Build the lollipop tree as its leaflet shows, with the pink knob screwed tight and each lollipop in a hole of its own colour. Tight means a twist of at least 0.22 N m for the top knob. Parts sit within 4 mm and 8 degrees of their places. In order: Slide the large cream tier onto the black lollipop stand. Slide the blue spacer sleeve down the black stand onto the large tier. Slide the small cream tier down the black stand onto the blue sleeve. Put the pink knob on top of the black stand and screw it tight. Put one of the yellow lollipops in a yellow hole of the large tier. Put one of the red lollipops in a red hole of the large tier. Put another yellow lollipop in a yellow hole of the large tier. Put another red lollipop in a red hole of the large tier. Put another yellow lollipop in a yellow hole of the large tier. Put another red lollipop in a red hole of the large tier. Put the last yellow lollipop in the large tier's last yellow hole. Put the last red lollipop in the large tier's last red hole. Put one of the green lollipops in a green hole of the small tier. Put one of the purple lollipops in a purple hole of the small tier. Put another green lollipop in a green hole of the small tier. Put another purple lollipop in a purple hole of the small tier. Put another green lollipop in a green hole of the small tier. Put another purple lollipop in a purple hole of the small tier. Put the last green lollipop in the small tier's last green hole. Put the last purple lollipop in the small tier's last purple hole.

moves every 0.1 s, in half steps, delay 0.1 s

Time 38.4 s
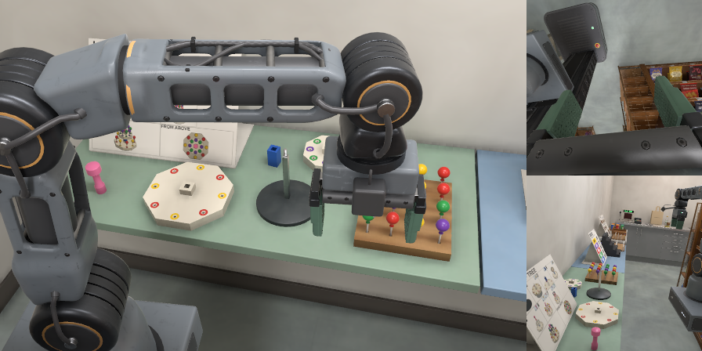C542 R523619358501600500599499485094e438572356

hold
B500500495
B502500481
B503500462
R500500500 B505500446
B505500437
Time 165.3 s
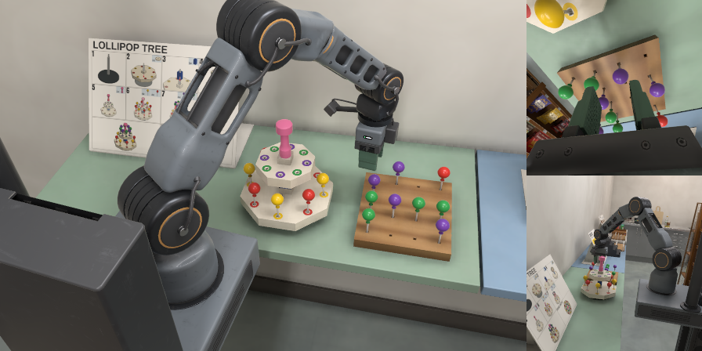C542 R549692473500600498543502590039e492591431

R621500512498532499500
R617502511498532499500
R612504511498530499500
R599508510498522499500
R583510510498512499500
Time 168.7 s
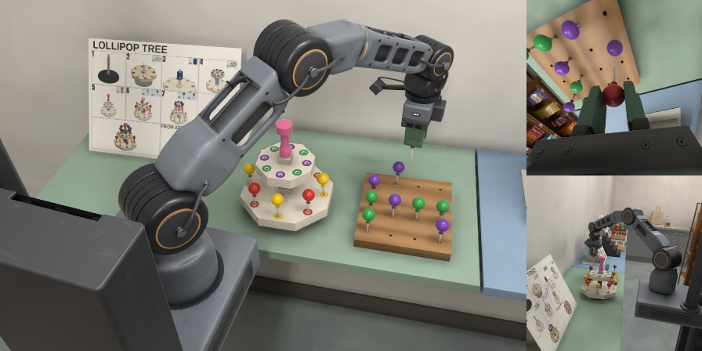C542 R568684480500600497536502593026e503603436

R380492517502426501500
R379510519502428501500
R382526518502434501500
R390536516501442503500
R406540514501452503500
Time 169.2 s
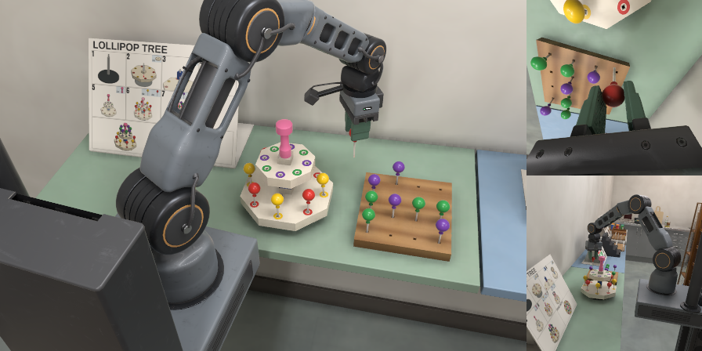C542 R536683485501600499472501596026e485588434

R426540511502466501500
R454538507502482501500
R479532504
R495518501
hold
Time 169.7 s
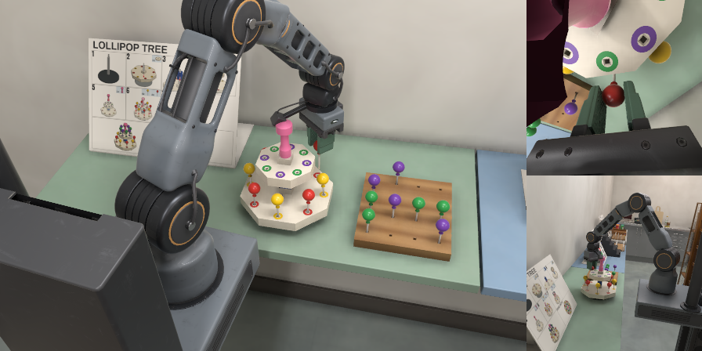C542 R519693487500600500448500585026e480587437

hold
R500504500
R499512502497500501500
R499518502496500502500
R499520502
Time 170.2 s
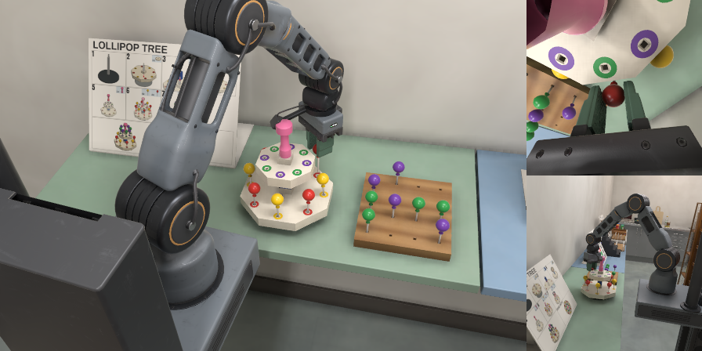C542 R519695487500600499448501586026e481588437

R500522500
R500524500
R500524500
R500520500
R500512500
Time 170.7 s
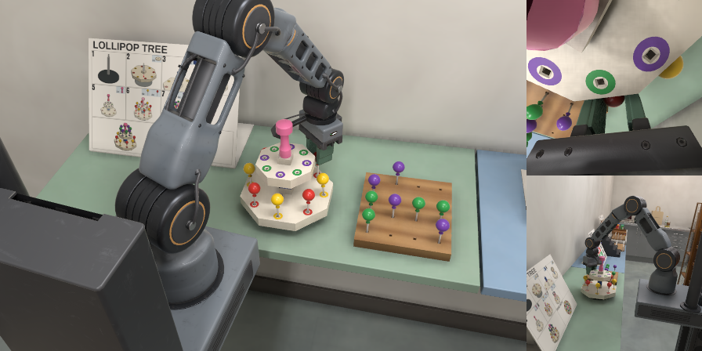C542 R519701487499600499448501586026e483591440

hold
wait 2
R500498500500500500514
R500500500500500500509
R500500500
hold
